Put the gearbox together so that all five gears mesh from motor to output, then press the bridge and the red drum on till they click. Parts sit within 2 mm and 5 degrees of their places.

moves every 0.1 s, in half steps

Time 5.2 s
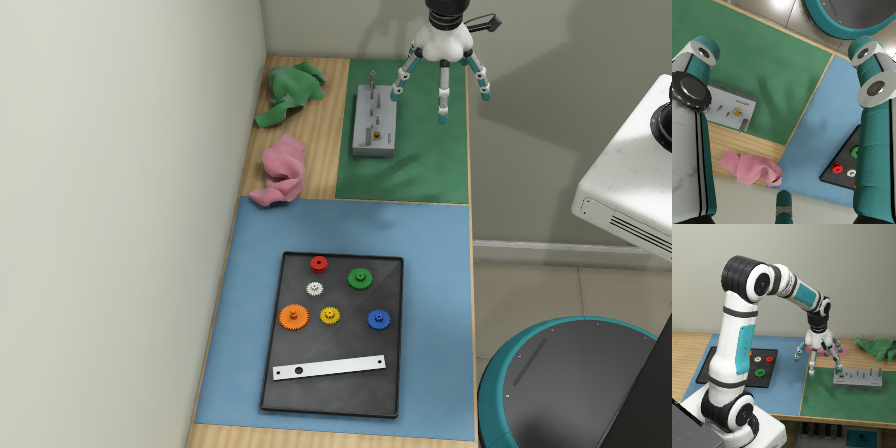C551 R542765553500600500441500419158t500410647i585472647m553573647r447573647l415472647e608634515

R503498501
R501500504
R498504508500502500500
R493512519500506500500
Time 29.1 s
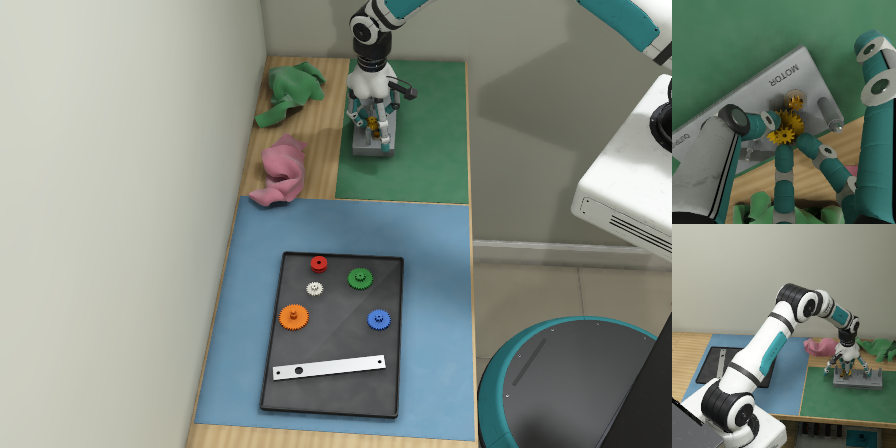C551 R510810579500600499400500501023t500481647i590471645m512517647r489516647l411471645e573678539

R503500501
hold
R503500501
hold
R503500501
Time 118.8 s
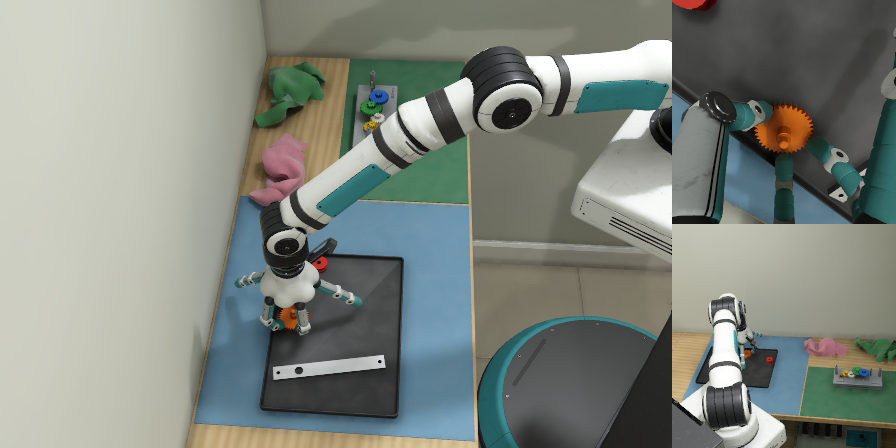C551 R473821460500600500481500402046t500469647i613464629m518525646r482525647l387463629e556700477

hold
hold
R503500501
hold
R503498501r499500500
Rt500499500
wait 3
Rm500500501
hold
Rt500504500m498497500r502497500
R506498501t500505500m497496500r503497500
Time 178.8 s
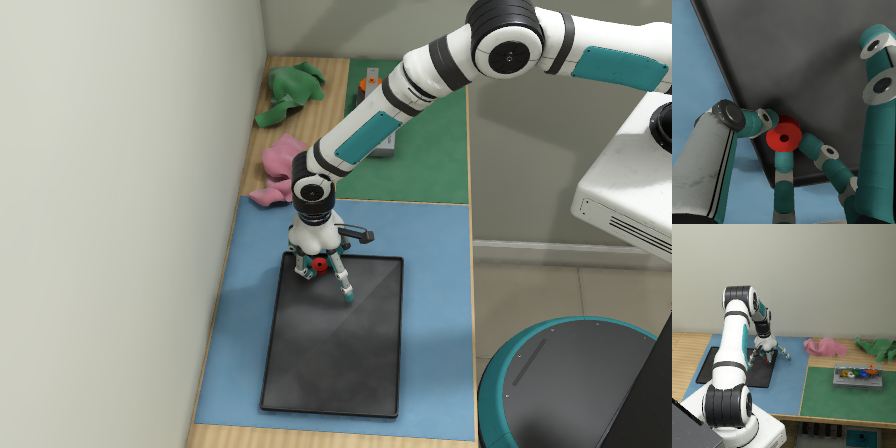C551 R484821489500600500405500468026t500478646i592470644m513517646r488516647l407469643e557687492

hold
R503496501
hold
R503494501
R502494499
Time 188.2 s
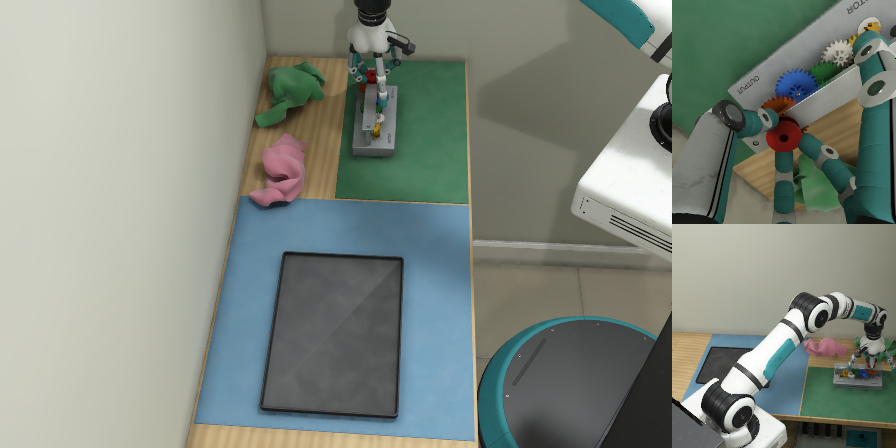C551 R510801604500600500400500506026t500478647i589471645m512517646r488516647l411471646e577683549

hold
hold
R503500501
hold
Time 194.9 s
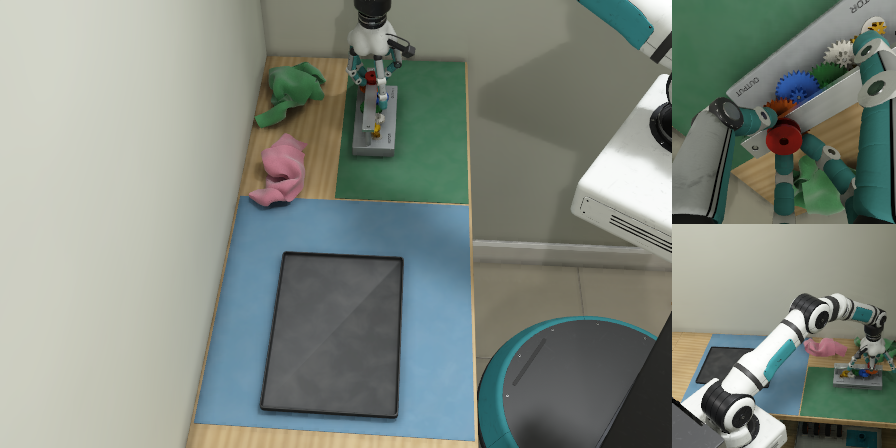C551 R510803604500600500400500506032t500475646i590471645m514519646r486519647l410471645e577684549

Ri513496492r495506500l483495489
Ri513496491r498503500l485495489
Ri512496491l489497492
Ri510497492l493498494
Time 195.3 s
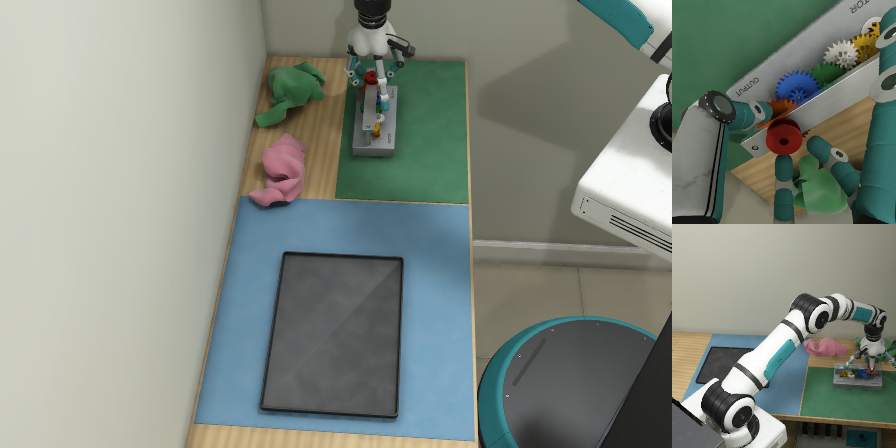C551 R510803604500600500400500506046t500469646i607465635m518525646r482525646l392465633e577684549

Rl495499496
Rl497499497
hold
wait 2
Rt500496500m502503500r498503500
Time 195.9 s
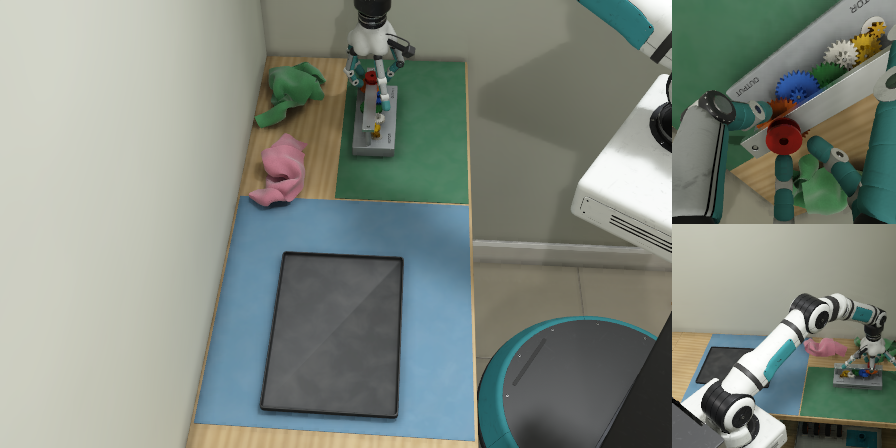C551 R510803604500600500400500506046t500469646i612464630m518525646r482525646l388464629e577684549

R503496501t500493500m504506500r496506500
R503490501t500490500m506508500r494509500
R503486501t500489500m507510500r493510500
R504482499t500488500m507510500r493510500
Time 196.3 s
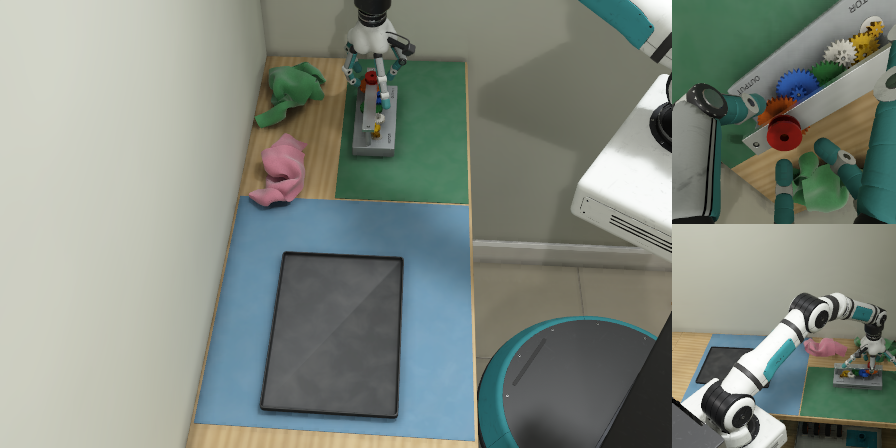C551 R510801604500600500400500506065t500459646i612464630m523532646r477533647l387464629e577684549

R504478499t500488500m507510500r493510500
R503476501t500489500m507510500r493510500
R502476499t500489500m507510500r493510500
R502476499t500489500m507510500r493510500
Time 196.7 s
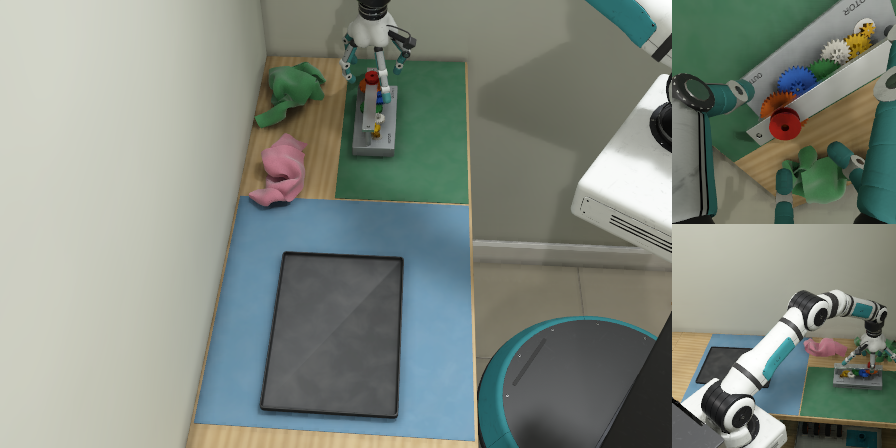C551 R510797604500600500400500506093t500445646i612464630m532544647r468544647l387464629e578681548

R502476499t500488500m507510500r493510500
R504476499t500488500m507510500r493510500
R504476499t500489500m507510500r493510500
R503476498500496500500t500489500m507510500r493509500
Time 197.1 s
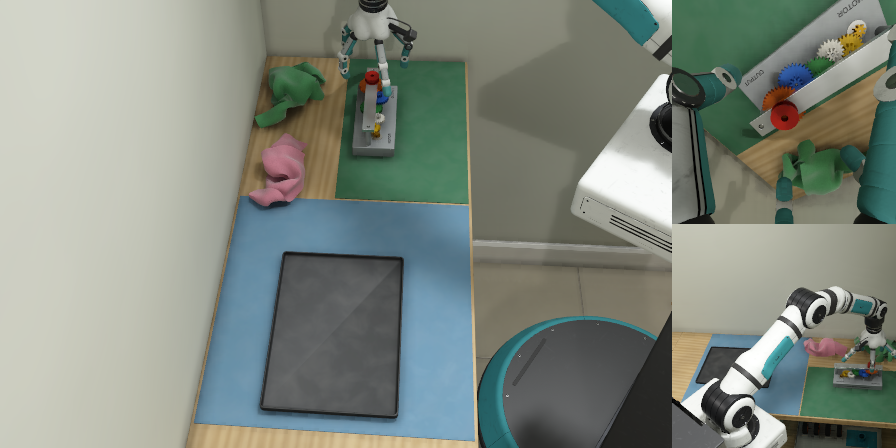C551 R511792604500600500400500506122t500431647i612464630m540556647r460556647l387464629e579678547

R502476496500492500500t500489500m507509500r493509500
R506476494500490500500t500489500m507509500r493509500
R510480493500490500500t500488500m507509500r493510500
R513482491500490500500t500490500m507509499r493509499
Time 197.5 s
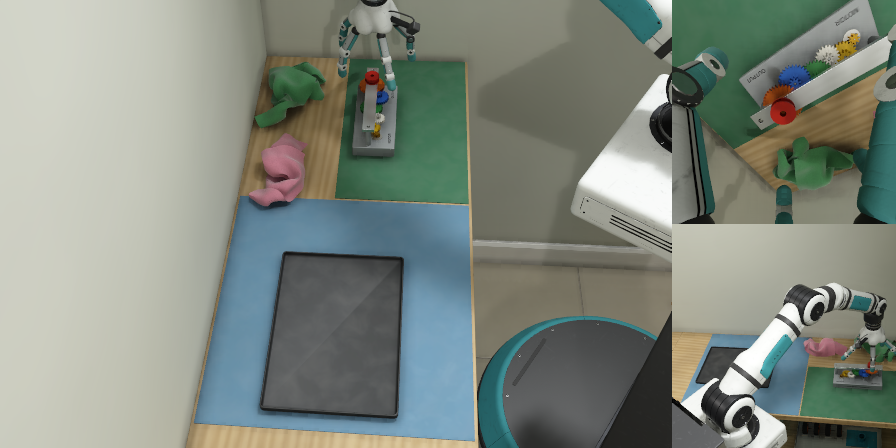C551 R511788602500600500400500499151t500416647i612464630m549567647r451567647l387464629e580674546

R512482490500488500500t500494500
R514486486500488500500t500497500r498502500
R514488486500490500500
R516490485500490500500
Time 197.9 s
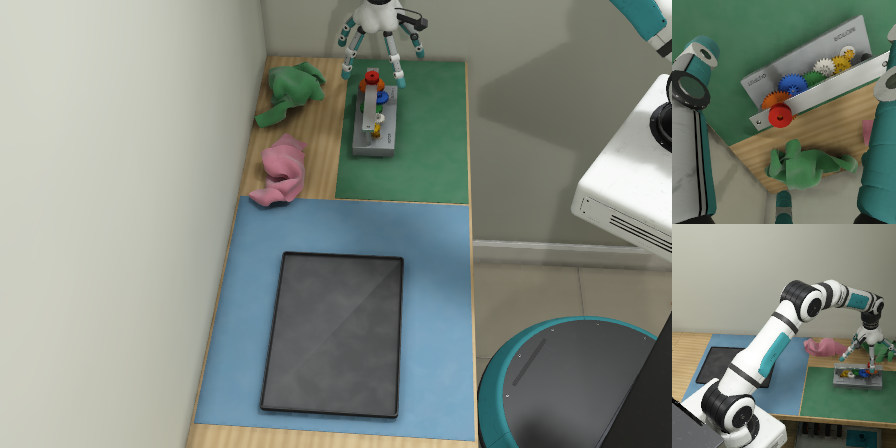C551 R514785600500600500400500491158t500410647i612464630m553573646r447573646l387464629e582669544

R516490485498490501500m500500501
R516490485498488501500
R516490485500488500500
R516492485500490500500
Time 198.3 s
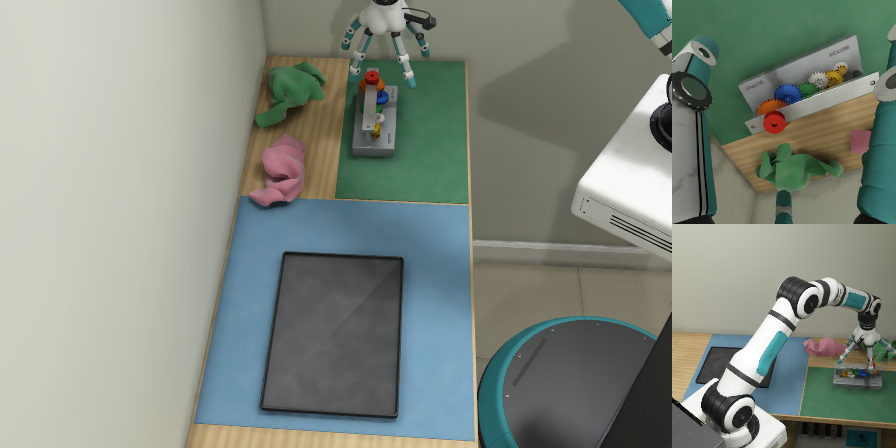C551 R517783596499600500402500482158t500409647i612464630m554574647r447573647l387464629e584665542

R515490483500490500500
R515490483500490500500
R518492483500490500500
R517490486500488500500
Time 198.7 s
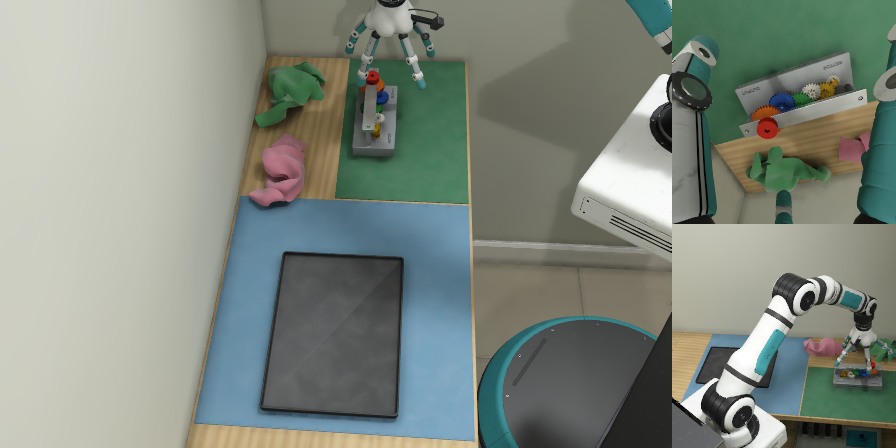C551 R519782593499600500403499476158t500409647i612464630m553573647r447573647l387464629e586661540

R516490485500488500500
R514488486500490500500
R516490485500490500500
R516488485500490500500
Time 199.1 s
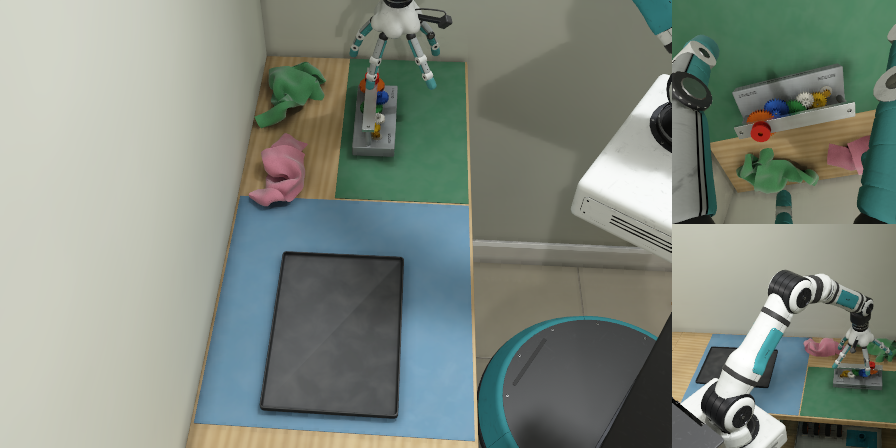C551 R522780590499600500405499468158t500409647i612464630m553573647r447573647l387464629e588657538

R516490485499490498500
R514490488500490500500
R511492491500492500500
R510496493
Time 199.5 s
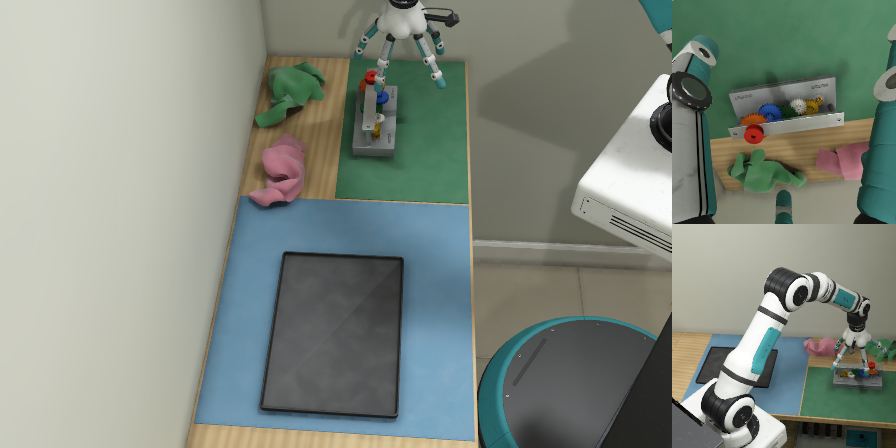C551 R525778587500600500408500460158t500409647i612464630m553573647r447573647l387464629e590654536

R505496497500498500500
hold
R502498499
hold
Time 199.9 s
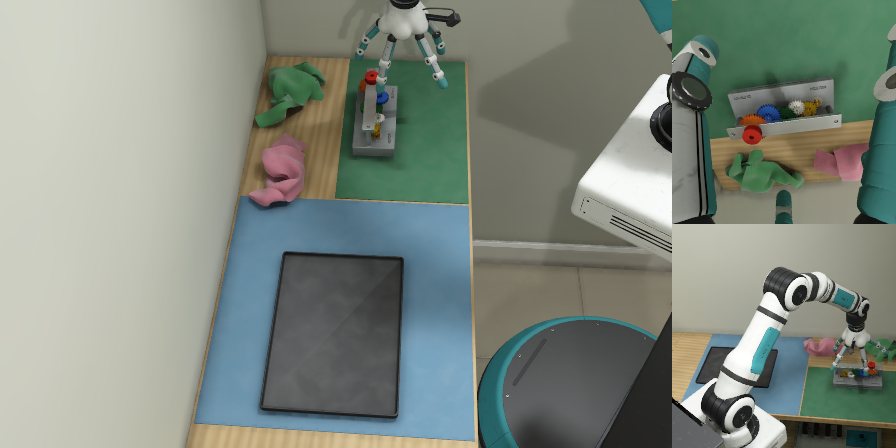C551 R525778586500600500409500460158t500409647i612464630m553573647r447573647l387464629e590653536

hold
hold
hold
hold
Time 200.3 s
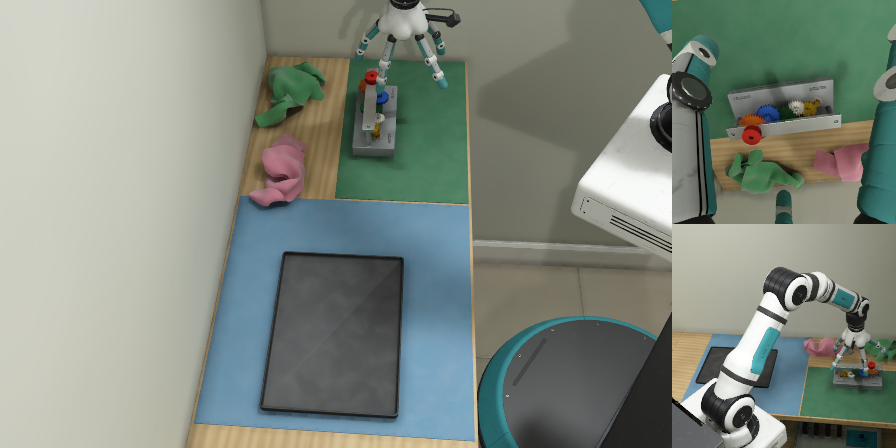C551 R525778586500600500409500460158t500409647i612464630m553573647r447573647l387464629e590653536

hold
hold
hold
hold
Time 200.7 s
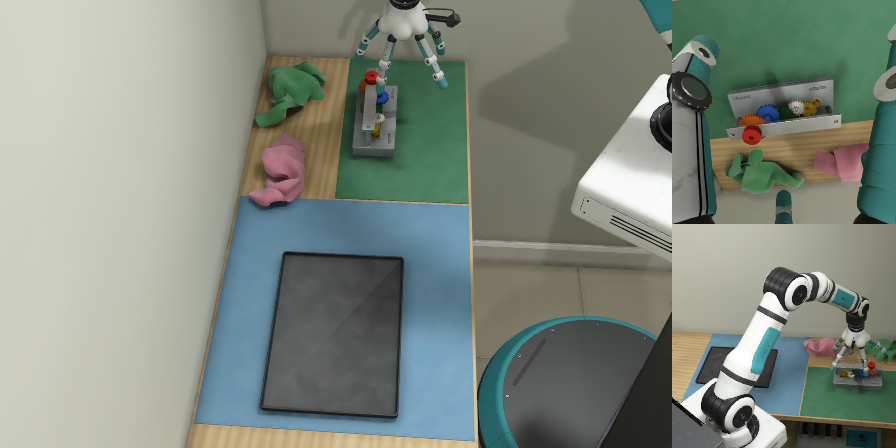C551 R525778586500600500409500460158t500409647i612464630m553573647r447573647l387464629e590653536

done
